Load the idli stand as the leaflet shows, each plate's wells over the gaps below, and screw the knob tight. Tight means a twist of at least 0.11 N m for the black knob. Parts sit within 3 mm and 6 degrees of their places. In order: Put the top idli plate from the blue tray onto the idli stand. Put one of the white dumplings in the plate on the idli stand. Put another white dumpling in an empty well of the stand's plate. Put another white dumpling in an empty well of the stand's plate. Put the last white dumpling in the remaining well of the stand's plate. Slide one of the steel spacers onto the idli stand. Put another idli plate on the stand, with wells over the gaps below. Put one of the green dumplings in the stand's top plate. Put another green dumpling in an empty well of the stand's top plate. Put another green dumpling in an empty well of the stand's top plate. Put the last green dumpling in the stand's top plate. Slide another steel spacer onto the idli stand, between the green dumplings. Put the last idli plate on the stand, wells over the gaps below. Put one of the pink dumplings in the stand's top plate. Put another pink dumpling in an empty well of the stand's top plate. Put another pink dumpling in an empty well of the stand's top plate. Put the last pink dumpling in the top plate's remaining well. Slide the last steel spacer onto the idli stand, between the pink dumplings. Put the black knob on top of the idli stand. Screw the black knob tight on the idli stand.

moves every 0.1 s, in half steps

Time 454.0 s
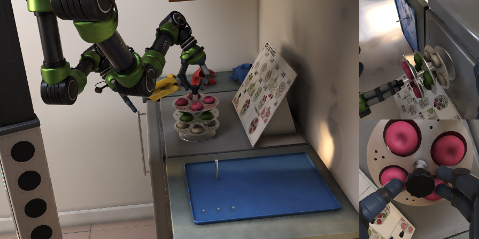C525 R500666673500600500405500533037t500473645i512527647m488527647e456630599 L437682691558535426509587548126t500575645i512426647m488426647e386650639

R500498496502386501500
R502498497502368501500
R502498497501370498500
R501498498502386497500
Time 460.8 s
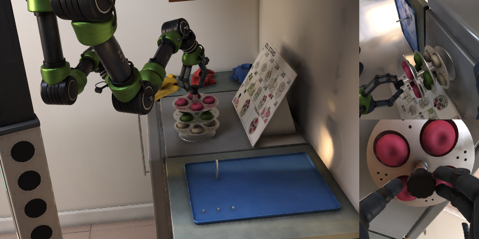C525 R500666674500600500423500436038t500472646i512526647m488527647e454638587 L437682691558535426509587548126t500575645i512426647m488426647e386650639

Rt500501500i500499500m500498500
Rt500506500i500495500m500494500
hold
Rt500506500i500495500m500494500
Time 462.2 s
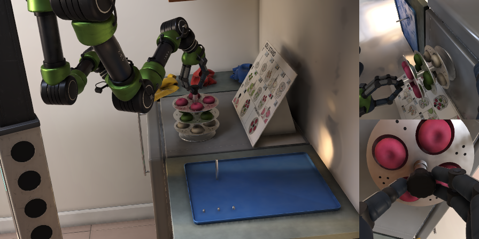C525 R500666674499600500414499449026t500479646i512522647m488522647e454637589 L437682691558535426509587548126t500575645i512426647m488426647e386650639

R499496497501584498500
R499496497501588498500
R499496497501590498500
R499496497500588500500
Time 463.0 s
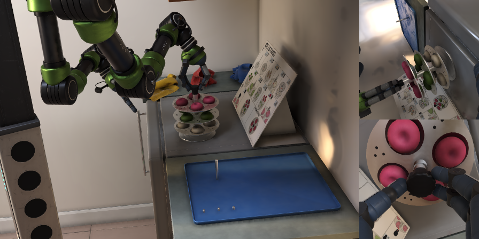C525 R500666673500600501406500533026t500479646i512522647m488521647e456630599 L437682691558535426509587548126t500575645i512426647m488426647e386650639

R498496499
hold
hold
hold
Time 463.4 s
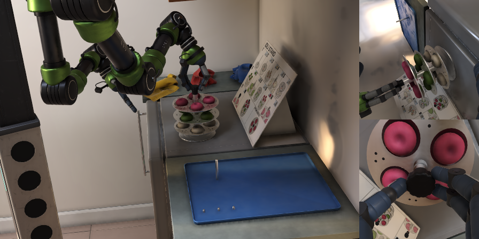C525 R500666674500600500409500542026t500478646i512522647m488521647e456629601 L437682691558535426509587548126t500575645i512426647m488426647e386650639

Rm500495499
Rt500503499i500497499m500498499
Rt500499500i500501500m500501500
Rt500498500i500502500m500502500
Rt500497500i500503500m500503500
Rt500497500i500504500m500504500
Rt500495500i500504500m500505500
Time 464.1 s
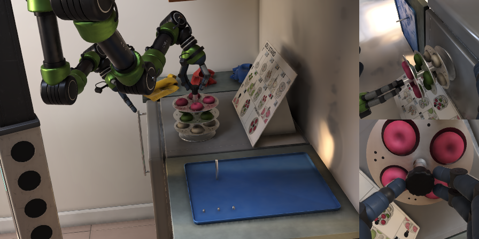C525 R500666674500600500409500541032t500475646i512525647m488524647e456629601 L437682691558535426509587548126t500575645i512426647m488426647e386650639

Rt500497500i500502500m500503500
Ri500501499
hold
Rt500500499
R499498497500490500500
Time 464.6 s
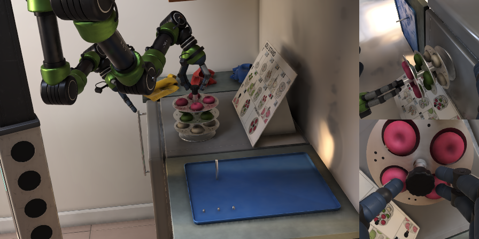C525 R500666674500600500409500541037t500472646i512527646m488527647e456629601 L437682691558535426509587548126t500575645i512426647m488426647e386650639

R497498498502476501500
R497498498502446501500
R498498496502414501500
R499498497500386500500
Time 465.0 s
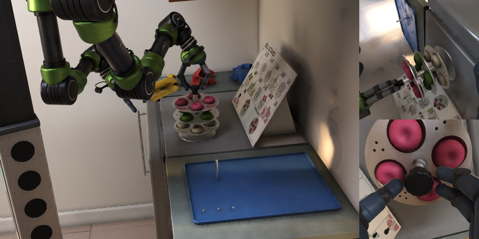C525 R500666674499600500401499512037t500472645i512527646m488527647e455632598 L437682691558535426509587548126t500575645i512426647m488426647e386650639

R499496497501368498500
R501496498501372498500
R501496498503386499500
R501498498503418499500
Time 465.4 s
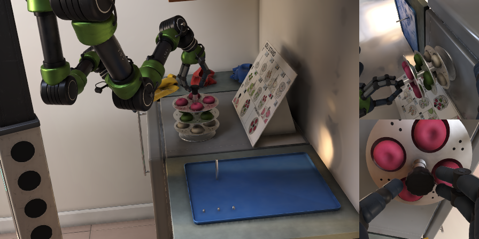C525 R500666674499600499414499448037t500472645i512527646m488527647e454637590 L437682691558535426509587548126t500575645i512426647m488426647e386650639

R499498497503452499500
hold
hold
hold
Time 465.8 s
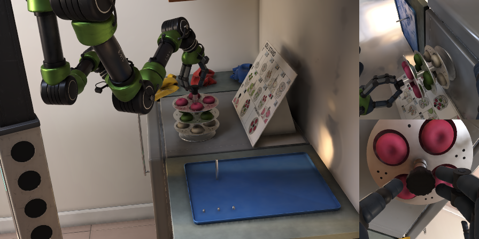C525 R500666674499600500423500436037t500472645i512527646m488527647e455638587 L437682691558535426509587548126t500575645i512426647m488426647e386650639

hold
Rm500498499
Rt500504500i500495500m500494499
hold
Rt500504500m500495500
Rt500504500i500496500m500495500
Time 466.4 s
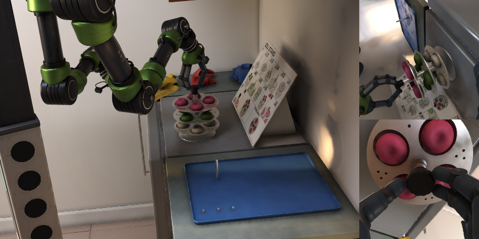C525 R500666674499600500423500437029t500476645i512523646m488522647e455638587 L437682691558535426509587548126t500575645i512426647m488426647e386650639

Rt500504500i500495500
Rt500504500i500500501m500501500
R501502498501506498500t500502499i500499499m500498499
R503504499501518498500t500504498i500496498m500495498
R501504498501538498500
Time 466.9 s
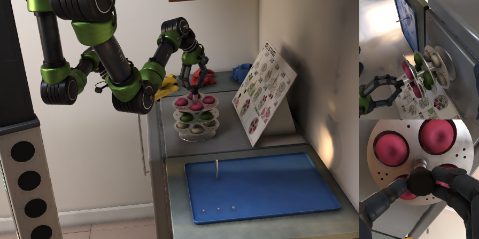C525 R500666674500600500420500440026t500479645i512522646m488521646e454638587 L437682691558535426509587548126t500575645i512426647m488426647e386650639

R502504497500558500500t500504499i500495499m500494499
R501502498500574500500
R501502498498584499500
R499502497498588499500
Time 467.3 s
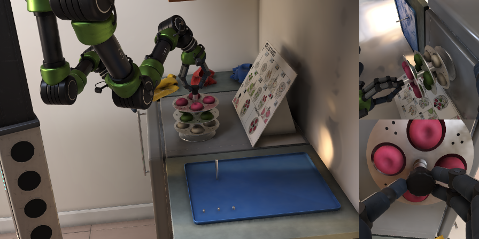C525 R500666674500600500403500474026t500479645i512522646m488521647e454636591 L437682691558535426509587548126t500575645i512426647m488426647e386650639

R499502497498592499500
R499502497501588498500
R499502497501584498500
R499502497501572498500
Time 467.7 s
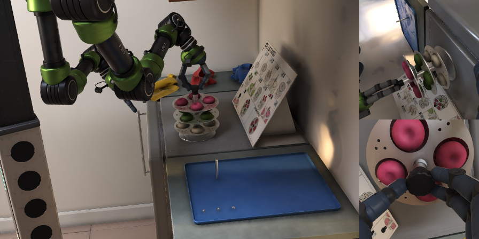C525 R500666674500600501402500520026t500478645i512522646m488520646e455632597 L437682691558535426509587548126t500575645i512426647m488426647e386650639

R499502497498558499500
R499502497498540499500
hold
hold
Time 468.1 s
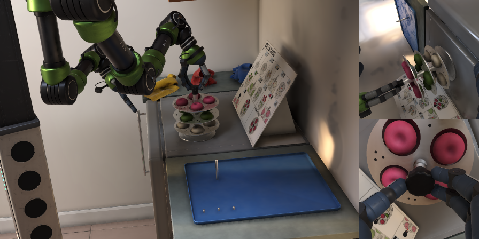C525 R500666674501600500409501541025t500478645i512521646m488520646e456629601 L437682691558535426509587548126t500575645i512426647m488426647e386650639

hold
hold
R499498497
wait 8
Rt500503499i500497499m500497499
Rt500501500i500499500m500499500
Rt500499500i500501500m500501500
Rt500497500i500503500m500503500
Rt500496500i500504500m500504500
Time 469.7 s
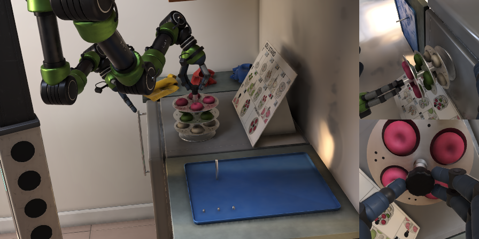C525 R500666674501600500409501541028t500477645i512523646m488521647e456629601 L437682691558535426509587548126t500575645i512426647m488426647e386650639

Ri500504500m500504500
Ri500502500m500504500
Rt500499500i500501500
R499498497500496500500t500499500m500502500
R499500497500482500500
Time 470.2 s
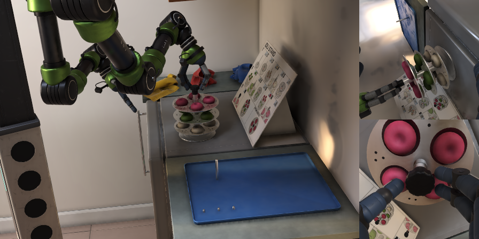C525 R500666674501600500409501541036t500473645i512526646m488526647e456629601 L437682691558535426509587548126t500575645i512426647m488426647e386650639

R501502498502460501500
R501504498502426501500
R499502497502396501500
R499500497500374500500
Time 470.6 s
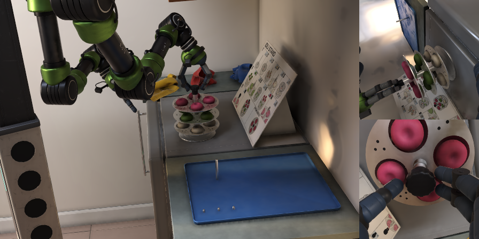C525 R500667674499600500401499511036t500473645i512526646m488526647e455632597 L437682691558535426509587548126t500575645i512426647m488426647e386650639

R499498497501368498500
R501498498501380498500
R500498500503404499500
R503498499503440499500
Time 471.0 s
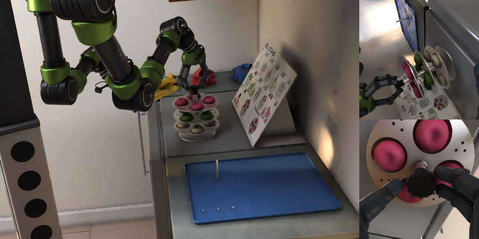C525 R500667674500600499415499448036t500473645i512526646m488526647e455637589 L437682691558535426509587548126t500575645i512426647m488426647e386650639

R500498500503468499500
hold
hold
hold
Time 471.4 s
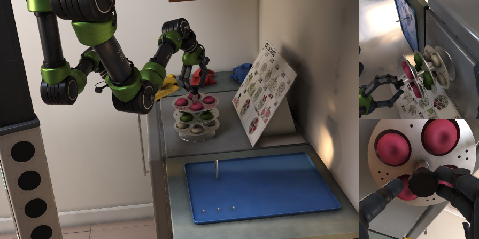C525 R500666675500600500423500436037t500473645i512526646m488526647e455638587 L437682691558535426509587548126t500575645i512426647m488426647e386650639

hold
Rt500504500i500495500m500495500
hold
Rt500504500i500500501m500495500
R499498497t500504500i500501500m500500499
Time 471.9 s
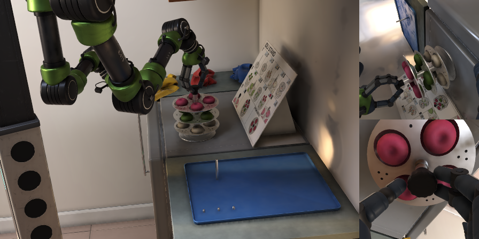C525 R500666674500600500423500436030t500477645i512526647m488524647e455638587 L437682691558535426509587548126t500575645i512426647m488426647e386650639

Rt500504500
Rt500504500
Rt500504500
Rt500504500m500501500
Rt500501499i500497499m500498500
Rt500504498i500494498m500495499
R498498496500504500500
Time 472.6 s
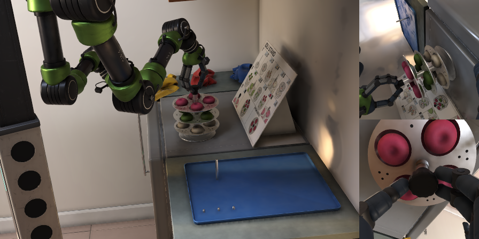C525 R501666674500600500423500436028t500481645i512526646m488525646e455638587 L437682691558535426509587548126t500575645i512426647m488426647e386650639

R498498496500516500500i500495499
R500496496500530500500
R500496496500550500500
R499498497500566500500t500505499
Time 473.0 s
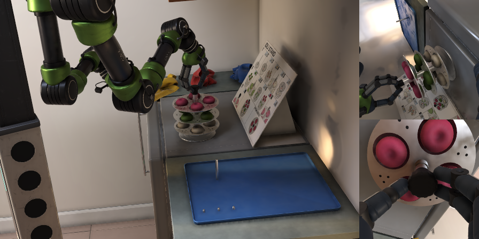C525 R501666674500600500415500447027t500481645i512525646m488524646e454638588 L437682691558535426509587548126t500575645i512426647m488426647e386650639

R498498496500580500500
R498498496500586500500
R498498496501590498500
R498498496501590498500
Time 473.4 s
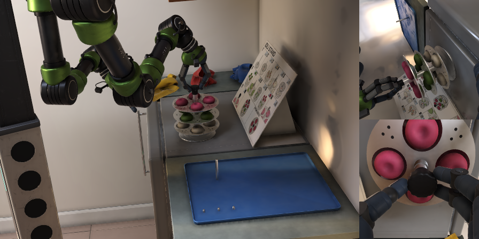C525 R501666674499600500401500488026t500480645i512524646m488523646e454635593 L437682691558535426509587548126t500575645i512426647m488426647e386650639

R498500496498586499500
R497498498498578499500
R497498498498562499500
R497498498500546500500
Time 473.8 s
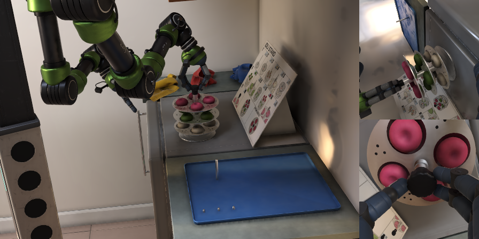C525 R501667674501600500405500531026t500480645i512524646m488523646e456630599 L437682691558535426509587548126t500575645i512426647m488426647e386650639

hold
hold
hold
hold
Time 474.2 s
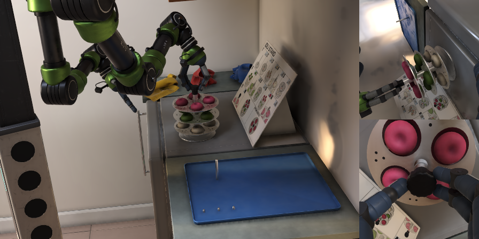C525 R501666674501600500409500542026t500480645i512524646m488522646e456629601 L437682691558535426509587548126t500575645i512426647m488426647e386650639

Ri500498500m500499500
hold
Rt500504499i500499500
Rt500501500i500499500m500499500
Rt500499500i500501500m500501500
R497500498500500500500t500498500i500503500m500503500
Rt500497500i500504500m500504500
Rt500497500m500502500
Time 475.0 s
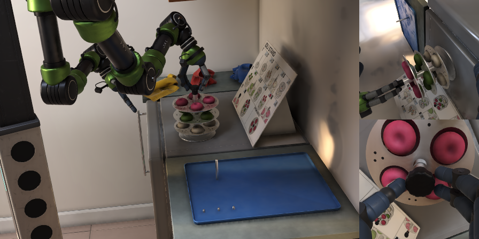C525 R500666674501600500409501542033t500476646i512527647m488525646e456629601 L437682691558535426509587548126t500575645i512426647m488426647e386650639

R499498497i500499500
R499498497
R499498497500496500500t500497500i500499500
R499498497500482500500
R499498497500460500500m500501501
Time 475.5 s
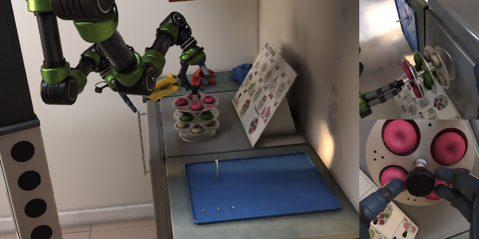C525 R500666674500600500407500538036t500473646i512526647m488526646e456629601 L437682691558535426509587548126t500575645i512426647m488426647e386650639

R498498496502426501500
R498498496501396503500
R499498497502372501500
R499498497501368498500
